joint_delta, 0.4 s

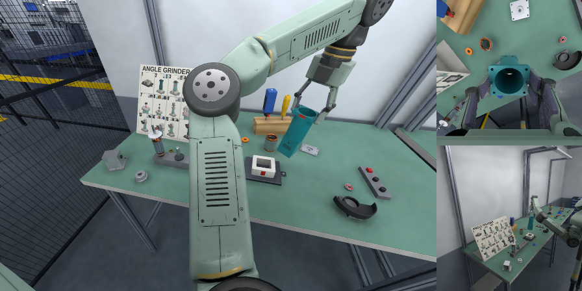R joints -37 124 78 73 66 112 -19, 748 -42 256, 3 10 -99, -41 -91 -10, 69. Torso joints 619. Base. Head 23 39. Camera 235 34 480, 71 31 -63, 39 -92 0

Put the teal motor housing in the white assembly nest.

R371499463584454474269490
